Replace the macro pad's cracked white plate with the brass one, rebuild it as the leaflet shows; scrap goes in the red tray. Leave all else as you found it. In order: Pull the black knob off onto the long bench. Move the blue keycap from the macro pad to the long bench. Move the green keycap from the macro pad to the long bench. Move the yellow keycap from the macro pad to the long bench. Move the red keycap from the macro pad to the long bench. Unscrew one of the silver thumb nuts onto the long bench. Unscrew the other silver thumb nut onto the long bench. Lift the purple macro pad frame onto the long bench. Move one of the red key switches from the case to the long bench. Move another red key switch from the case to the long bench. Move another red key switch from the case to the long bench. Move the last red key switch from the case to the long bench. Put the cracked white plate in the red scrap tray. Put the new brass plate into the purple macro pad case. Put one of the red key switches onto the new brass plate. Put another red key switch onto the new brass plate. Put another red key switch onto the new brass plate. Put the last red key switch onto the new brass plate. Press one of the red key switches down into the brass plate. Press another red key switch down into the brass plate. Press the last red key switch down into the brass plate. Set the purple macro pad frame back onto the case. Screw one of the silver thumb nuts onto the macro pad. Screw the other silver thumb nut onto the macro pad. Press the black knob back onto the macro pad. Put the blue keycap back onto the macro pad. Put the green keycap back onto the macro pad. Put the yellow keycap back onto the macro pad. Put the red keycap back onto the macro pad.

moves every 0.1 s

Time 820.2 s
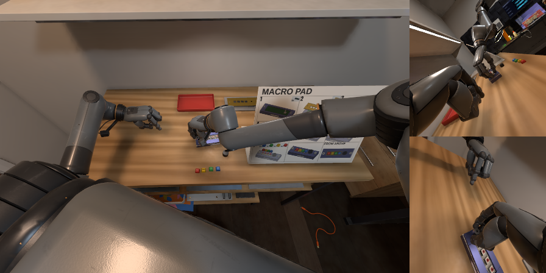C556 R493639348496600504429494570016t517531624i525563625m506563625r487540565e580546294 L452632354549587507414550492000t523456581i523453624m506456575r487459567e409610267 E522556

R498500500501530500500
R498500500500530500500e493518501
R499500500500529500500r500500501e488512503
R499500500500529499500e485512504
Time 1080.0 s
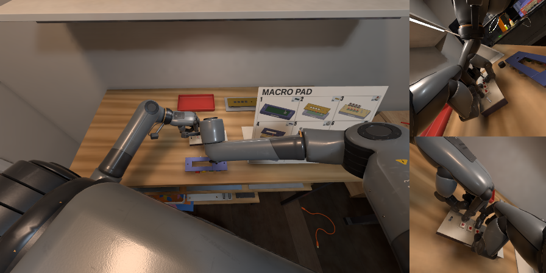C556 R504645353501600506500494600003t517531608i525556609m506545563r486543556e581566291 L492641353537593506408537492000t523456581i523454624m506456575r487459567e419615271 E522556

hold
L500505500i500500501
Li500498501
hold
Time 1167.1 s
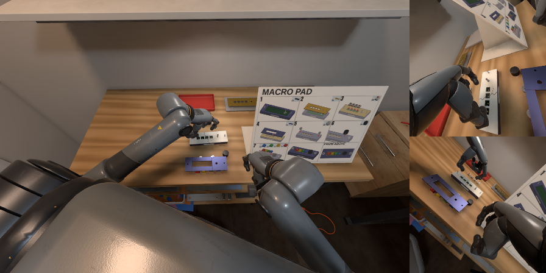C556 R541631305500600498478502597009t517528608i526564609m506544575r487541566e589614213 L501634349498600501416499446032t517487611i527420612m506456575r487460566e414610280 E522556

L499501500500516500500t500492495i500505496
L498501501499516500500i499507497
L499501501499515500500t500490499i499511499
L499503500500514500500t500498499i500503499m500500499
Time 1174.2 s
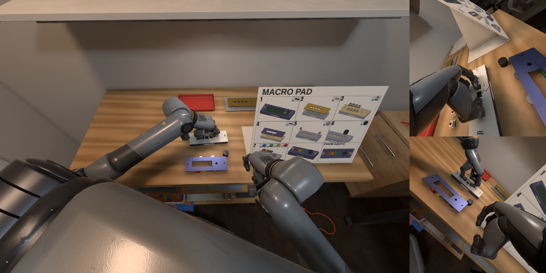C556 R541631305500600498478502597009t517528608i526564609m506544575r487541566e589614213 L503645350498600501406498466009t518472607i525436608m506456572r487460563e414609285 E522556

Lt500498500m500500497r500499498
hold
Lt500499500i500501500m500500499
Lm500500501r500500501
Lm500500502r500500502
Lm500500503r500501502
Lr500501502
Lt499500500m500500502
Lt500498500r500500501
Lt500496499i500504499m500500498r500499499
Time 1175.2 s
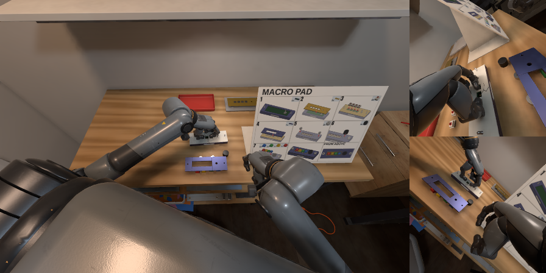C556 R541631305500600498478502597009t517528608i526564609m506544575r487541566e589614213 L503645350498600501406498467009t517471607i525437609m506456572r487460563e414609285 E522556

Lm500500497r500500497
L500502500r500500497
Lt501495499i500504498m500500497r500500497
Lm500500497r500500497
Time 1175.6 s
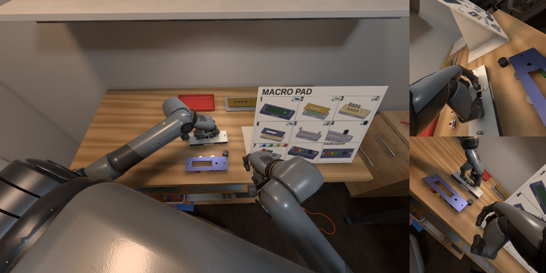C556 R541631305500600498478502597009t517528608i526564609m506544575r487541566e589614213 L503645350498600501406498467008t517471607i525437609m506456568r487459560e414609285 E522556

Lm500500497
hold
Lm500500497r500499498
L500500500
hold
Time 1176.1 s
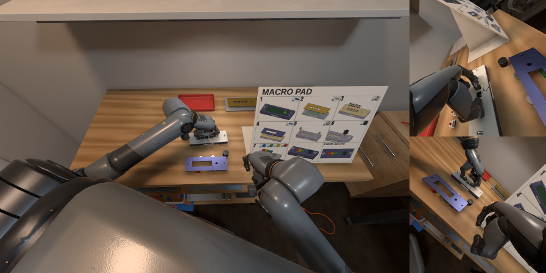C556 R541631305500600498478502597009t517528608i526564609m506544575r487541566e589614213 L503645350498600501406498467008t517471608i525437609m506456564r487459557e414608285 E522556

Lt501496498m500499499r500499499
L500500499t501498499i500502499m500499501r500499501
L500499499m500500503r500500502
L500498500m500501504r500501503
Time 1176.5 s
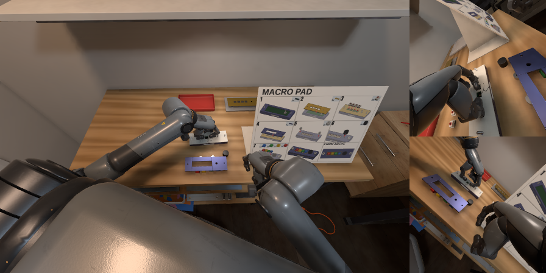C556 R541631305500600498478502597009t517528608i526564609m506544575r487541566e589614213 L503645350498600501406498467008t517471608i525437609m506455565r487458558e413608285 E522556

L500497500r500501503
L500497500
L501497500
L501496500
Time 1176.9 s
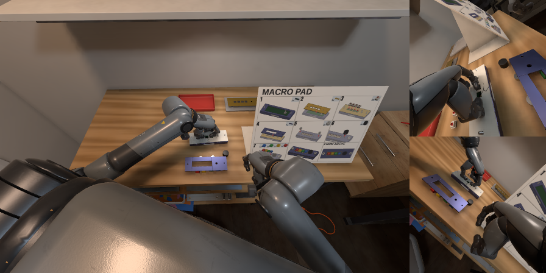C556 R541631305500600498478502597009t517528608i526564609m506544575r487541566e589614213 L503644350498600501406498467008t517471608i525437609m506456567r487459560e413608285 E522556

L500496500
L500496500
L500495500
L500495500t500498499m500500501r500500501
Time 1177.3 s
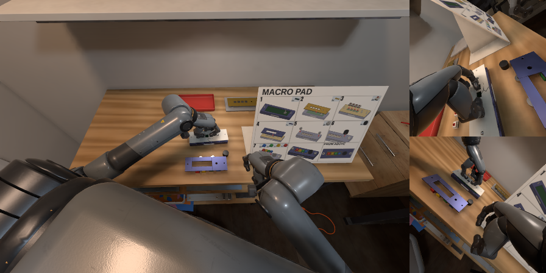C556 R541631305500600498478502597009t517528608i526564609m506544575r487541566e589614213 L503642350498600501406498467008t517471608i525437609m506456567r487459560e413608286 E522556

L499495500
L499495500
L500496500
L501496500
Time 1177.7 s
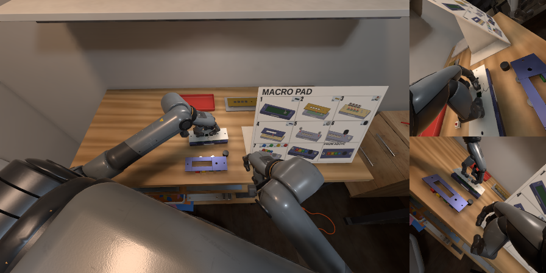C556 R541631305500600498478502597009t517528608i526564609m506544575r487541566e589614213 L503640350498600501406498467008t517471608i525437609m506456568r487459561e413608286 E522556

L500496500
L500497500
L500498500
hold
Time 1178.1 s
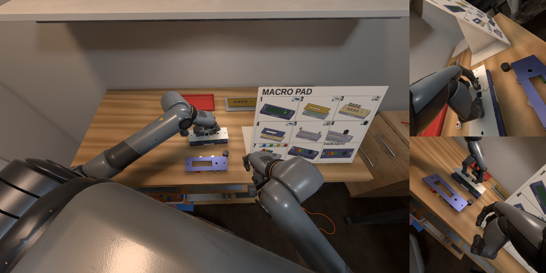C556 R541631305500600498478502597009t517528608i526564609m506544575r487541566e589614213 L503639350498600501406498467008t517471608i525437609m506456568r487459561e413607287 E522556

hold
hold
L499497504
L498494508
L497493514
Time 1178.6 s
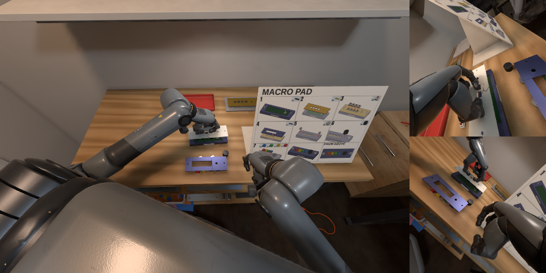C556 R541631305500600498478502597009t517528608i526564609m506544575r487541566e589614213 L503637352498600501406498467008t517471608i525437609m506456568r487459561e413607288 E522556

L496494518
L495496520
L494498520
L494500521500501500500
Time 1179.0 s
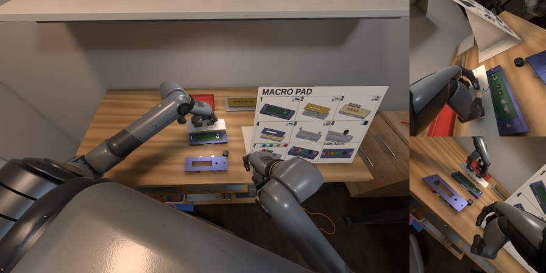C556 R541631305500600498478502597009t517528608i526564609m506544575r487541566e589614213 L500636361498600501406498467008t517471608i525437609m506456568r487459561e414605293 E522556

L494501521
L494501521
L494501521
L494500521501501500500
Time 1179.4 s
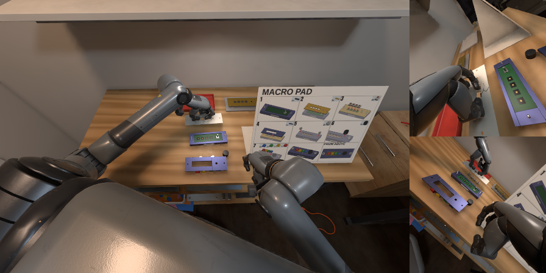C556 R541631305500600498478502597009t517528608i526564609m506544575r487541566e589614213 L498637370498600501405498468008t517471608i525437609m506456568r487459561e416603298 E522556

L495500521
L495500521500501500500
L495499521
L494499521
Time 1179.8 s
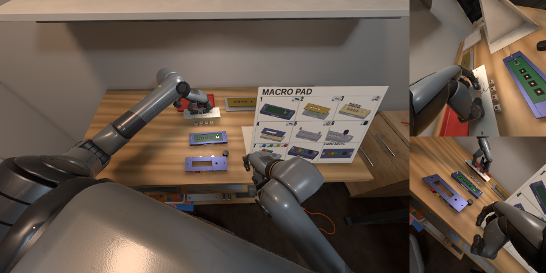C556 R541631305500600498478502597009t517528608i526564609m506544575r487541566e589614213 L496636379498600501405498469008t517471608i525437609m506456568r487459561e418601303 E522556

L494500521
L494500521501501500500
L495500521
L494501521500501500500
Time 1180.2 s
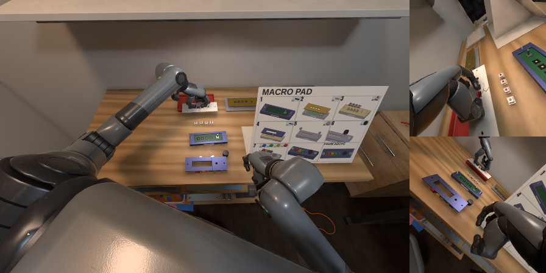C556 R541631305500600498478502597009t517528608i526564609m506544575r487541566e589614213 L493637388498600501405498470008t517471608i525437609m506456568r487459561e421599309 E522556

L494501520t501497499
L494501520r500500499
L494500520t501496498i500503499m500500499r500500498
L494500521500501500500
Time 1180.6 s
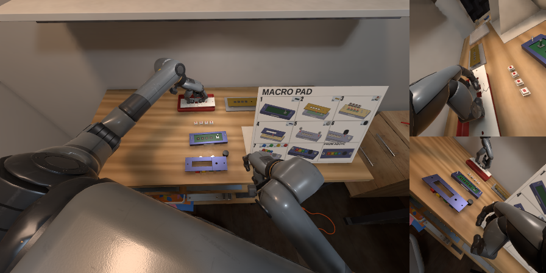C556 R541631305500600498478502597009t517528608i526564609m506544575r487541566e589614213 L490637397498600501404498471008t517471608i525437609m506456568r487459560e425596314 E522556

L494500521m500500498
L495503520501501500500
L495506518
L496512512m500499499r500499499
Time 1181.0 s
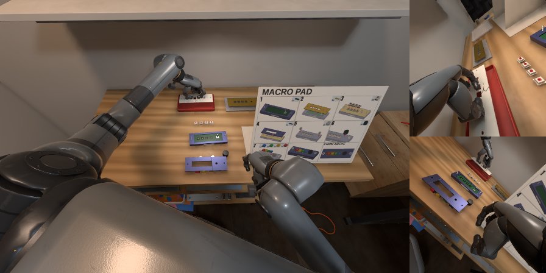C556 R541631305500600498478502597009t517528608i526564609m506544575r487541566e589614213 L488639405498600501404499472008t517471608i525437609m506456566r487459559e430592319 E522556

L498517506t501495498i500504499m500499498r500499498
L500518501
L500515500t501497499i500503499
L500511499t501498499i500502499m500500501r500500501
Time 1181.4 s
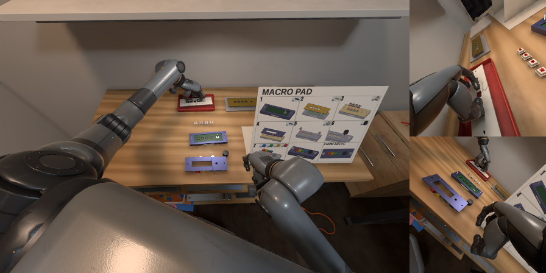C556 R541631305500600498478502597009t517528608i526564609m506544575r487541566e589614213 L488646406498600501404498472008t517471607i525437609m506455564r487458557e433593320 E522556

L501507499m500501503r500501502
Lt500498499r500501503
L500501500m500501503
L500500500
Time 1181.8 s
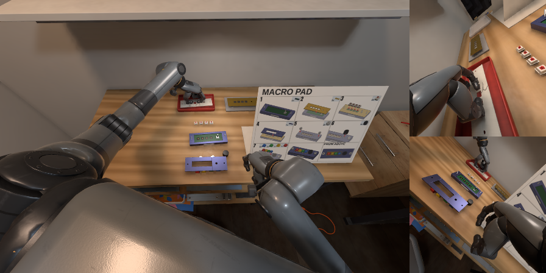C556 R541631305500600498478502597009t517528608i526564609m506544575r487541566e589614213 L488648406498600502404498472008t517471607i525437609m506456567r487459560e433593320 E522556

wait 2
L500500500
L500501500
L500502500
L500502500
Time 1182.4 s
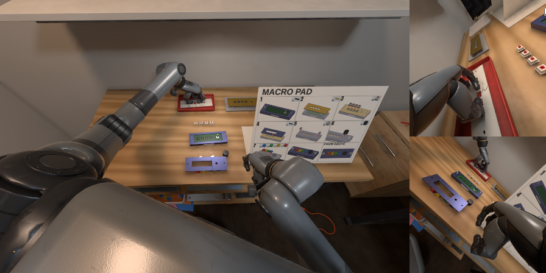C556 R541631305500600498478502597009t517528608i526564609m506544575r487541566e589614213 L488648406498600502404499472007t517471607i525437609m506456568r487459560e433593320 E522556

hold
L500501500
hold
L500502500
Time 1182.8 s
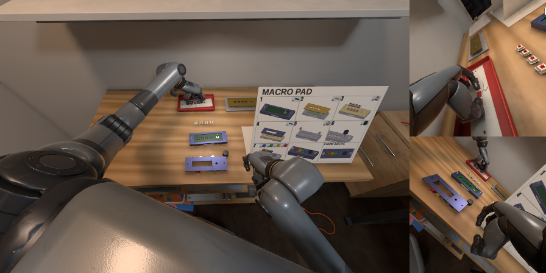C556 R541631305500600498478502597009t517528608i526564609m506544575r487541566e589614213 L488649406498600502404499472008t517471607i525437609m506456568r487459560e433593320 E522556

hold
L500500500
hold
hold
hold
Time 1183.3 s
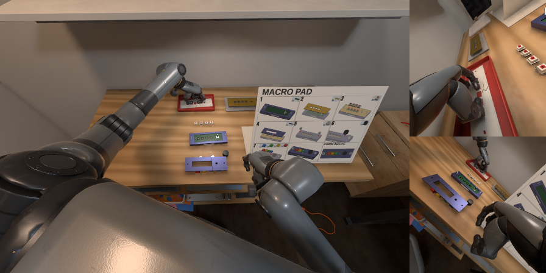C556 R541631305500600498478502597009t517528608i526564609m506544575r487541566e589614213 L488649406498600502404499472008t517471607i525437609m506456568r487459560e433593320 E522556

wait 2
Lt500498500
Lt500499500i500501500
L500499500t500501500i500499500
Lt500502500i500498500
Lt500503500
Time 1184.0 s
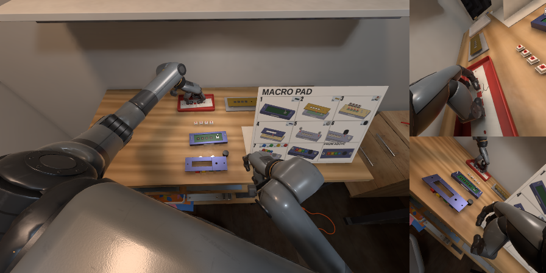C556 R541631305500600498478502597009t517528608i526564609m506544575r487541566e589614213 L488648406498600502404499472009t517471607i525436609m506456568r487459560e433593320 E522556

Lt500502500i500498500m500500502r500500502
Lm500500504r500501504
Li500499500m500500505r500501505
L500499500
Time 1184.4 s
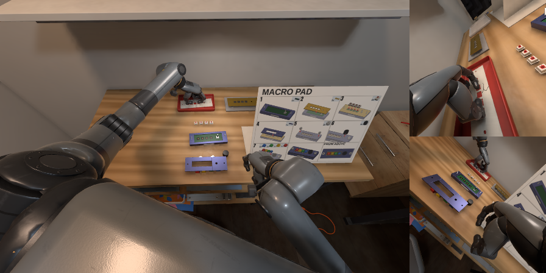C556 R541631305500600498478502597009t517528608i526564609m506544575r487541566e589614213 L488648406498600502404499472011t517473607i526434609m506457571r487459563e433593320 E522556

L500498500m500500503r500500502
L500496500r500500501
L500494499r500500501
L500492499
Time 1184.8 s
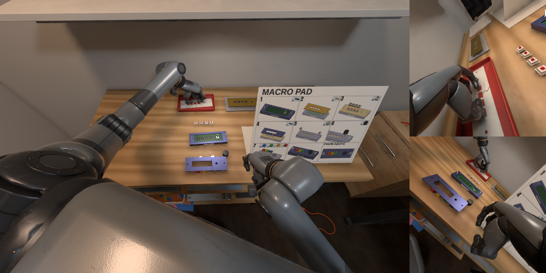C556 R541631305500600498478502597009t517528608i526564609m506544575r487541566e589614213 L488647406498600502404499472011t517473607i526434609m506457575r487460566e433593320 E522556

L500495499499500500500
hold
L500500500
hold
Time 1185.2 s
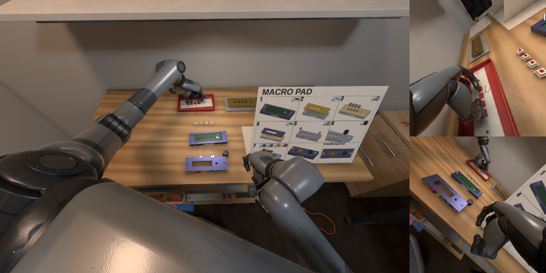C556 R541631305500600498478502597009t517528608i526564609m506544575r487541566e589614213 L488646406498600501404498472011t517473607i526434609m506457575r487460566e433593320 E522556

L500498500
L501492500
L503485500
L507479500
